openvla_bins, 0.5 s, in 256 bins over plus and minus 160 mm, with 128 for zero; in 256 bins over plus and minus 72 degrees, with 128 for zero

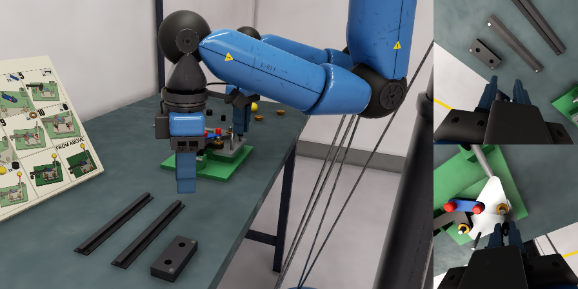R 66 -44 918, -3 93 37, 63 -27 73, 14. L -52 58 561, -3 93 37, -17 -37 91, 32. Base. Camera 379, 3 -93 -37

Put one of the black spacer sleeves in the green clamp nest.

128 136 131 128 128 128 27 128 128 128 128 128 128 87 128 128 128
